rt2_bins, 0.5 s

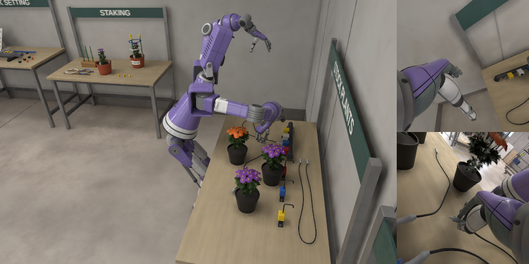R 424 -160 62, 6 -1 -100, -93 -37 -6, 9, tips 14 35 124, 24 58 126, 6 59 124, -10 41 58. L 430 223 526, 0 0 -100, -100 0 0, 96, tips 15 12 123, 21 -106 124, 4 -106 125, -13 -107 122. Base. Camera 134 -1840 1231, -6 84 -54, 100 4 -5

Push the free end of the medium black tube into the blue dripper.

0 138 60 188 157 106 179 255 128 128 128 128 128 128 128 128 128 128 129 127 128 128 128 128 128 128 0 128 128 128 128 128 128 128 128 128 128 128 128 128 128 128
